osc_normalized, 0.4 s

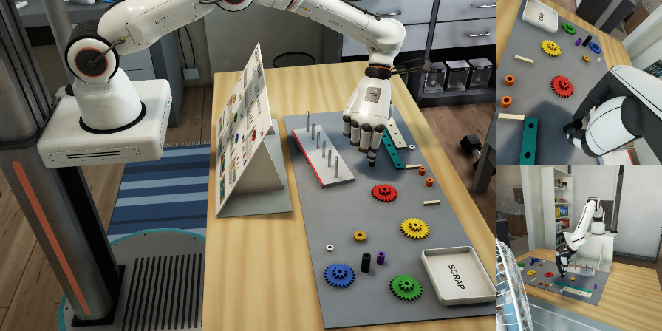R 728 -53 58, 0 0 -100, -43 -91 0, 3, tips 22 48 176, 23 82 178, 9 62 98, -14 58 88, -30 57 79. Base. Camera 427 -1044 842, -2 78 -63, 100 -3 -7

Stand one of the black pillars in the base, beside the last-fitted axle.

[-0.238, 0.265, 0.243, -0.016, 0.000, -0.001, 1.00, 0.000, 0.000, 0.000, 0.000, 0.000, 0.000, 0.001, 0.003, -0.026, 0.001, 0.008, -0.026, -0.005, 0.007, -0.020, 0.000, 0.000, 0.000]
